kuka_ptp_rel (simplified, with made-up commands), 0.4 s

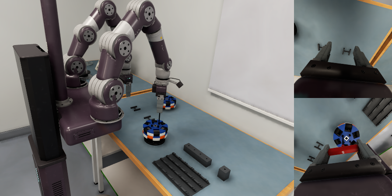R joints -12 17 18 115 0 30 -125, 385 -123 194, 0 0 -100, -68 -73 1, 83. L joints 0 26 5 132 0 17 0, 356 187 163, 0 0 -100, 1 100 0, 70. Torso joints 773. Base. Camera -246 -859 669, 54 73 -41, 81 -58 4

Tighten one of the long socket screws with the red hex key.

R: PTP_REL {A1 0.23, A2 0.35, A3 0.80, A4 -0.25, A5 0.63, A6 -1.17, A7 -22.24}
R: GRIP(73.5)
L: PTP_REL {A1 0.00, A2 0.01, A3 -0.05, A4 0.05, A5 0.00, A6 -0.02, A7 0.00}
